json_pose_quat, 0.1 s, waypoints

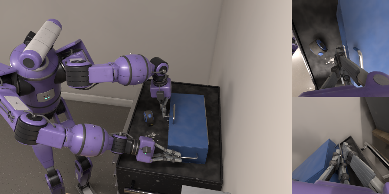R 722 326 1041, 58 77 -26, 34 -52 -78, 3. L 494 434 1075, 9 10 -99, 64 76 13, 0. Camera 1258 -191 1955, -64 44 -63, 56 83 0
{"right": {"position": [0.722, 0.326, 1.041], "rotation": [0.490, -0.793, 0.007, -0.362], "gripper": 0.003}, "left": {"position": [0.494, 0.434, 1.075], "rotation": [0.027, 0.343, 0.937, 0.062], "gripper": 0.000}}

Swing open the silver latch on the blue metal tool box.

{"right": {"position": [0.721, 0.326, 1.040], "rotation": [0.491, -0.795, 0.006, -0.356], "gripper": 0.000}, "left": {"position": [0.504, 0.425, 1.068], "rotation": [0.026, 0.343, 0.937, 0.062]}}
